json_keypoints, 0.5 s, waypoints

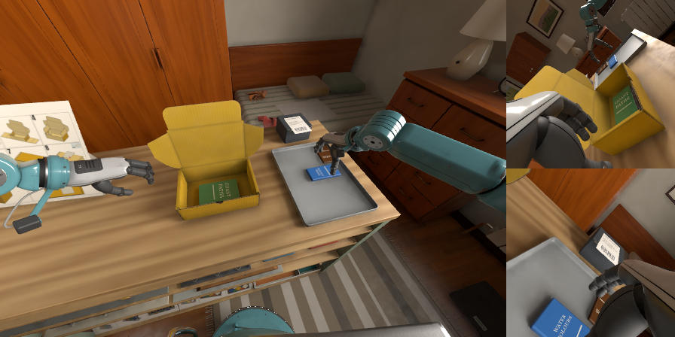R 564 -280 902, 1 0 -100, 99 15 1, 90, tips 15 -6 124, 21 99 125, 4 100 125. L 450 270 963, 27 -14 -95, -45 86 -26, 42, tips 15 -18 124, 21 -75 125, 4 -75 125. Base. Head -4 48. Camera 158 -6 1332, 67 -5 -74, -7 -100 0
{"right": {"points": [562.5, -279.8, 1022.2, 509.7, -288.1, 901.5, 618.4, -271.6, 902.9], "thumb": [14.8, -5.8, 124.5], "index": [21.2, 98.8, 125.4], "middle": [3.7, 99.5, 125.3]}, "left": {"points": [416.9, 287.3, 1076.8, 436.1, 296.8, 954.8, 463.7, 243.9, 970.6], "thumb": [15.2, -18.1, 124.2], "index": [21.1, -75.1, 124.8], "middle": [3.6, -74.6, 124.9]}, "base": [0.0, 0.0, 0.000], "head": [-0.069, 0.840]}

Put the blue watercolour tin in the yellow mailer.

{"right": {"points": [566.5, -289.2, 1014.3, 514.8, -297.4, 893.7, 620.9, -280.8, 894.9], "thumb": [14.8, -3.3, 124.5], "index": [21.1, 96.3, 125.5], "middle": [3.7, 96.6, 125.2]}, "left": {"points": [416.9, 287.2, 1076.7, 436.0, 297.0, 954.6, 463.7, 243.7, 970.5], "thumb": [15.4, -18.1, 124.1], "index": [21.0, -75.1, 124.8], "middle": [3.7, -74.7, 124.8]}}
